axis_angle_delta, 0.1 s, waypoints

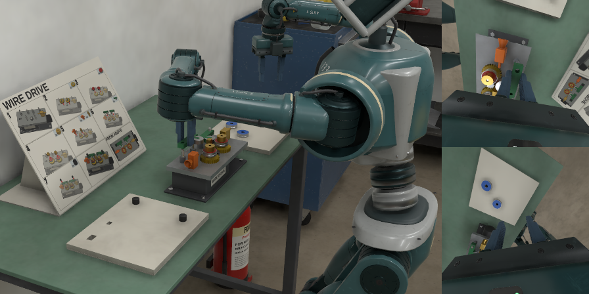R 387 -332 186, 0 0 -100, -77 -64 0, 45. L 474 41 110, 0 0 -100, 100 0 0, 17. Base. Camera -234 1415 791, 37 -83 -41, -91 -42 3

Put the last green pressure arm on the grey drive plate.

right position: 0.0 0.0 0.0; rotation: -0.99 -0.12 -0.01 0.6
left position: 0.0 0.0 -0.2; rotation: -0.51 -0.08 0.86 0.2; gripper: 0.0
base: 0.0 0.0 0.0
